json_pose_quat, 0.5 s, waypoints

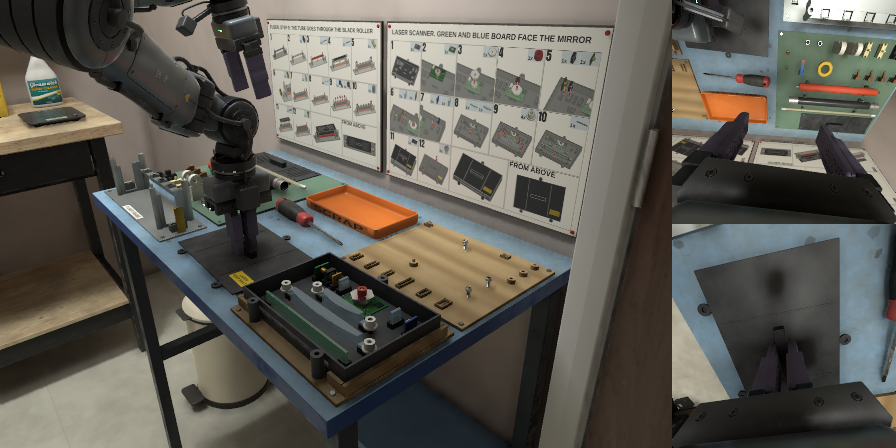R 190 6 14, 0 0 -100, 100 -5 0, 14. L 323 170 235, 19 -2 -98, 12 99 0, 94. Base. Camera -147 -679 385, 56 72 -41, 78 -62 -3
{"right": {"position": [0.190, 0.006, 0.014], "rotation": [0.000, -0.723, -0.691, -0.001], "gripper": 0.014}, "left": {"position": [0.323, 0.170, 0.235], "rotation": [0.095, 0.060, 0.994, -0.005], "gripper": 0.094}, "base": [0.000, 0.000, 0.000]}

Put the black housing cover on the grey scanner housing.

{"right": {"position": [0.190, 0.004, 0.053], "gripper": 0.000}}
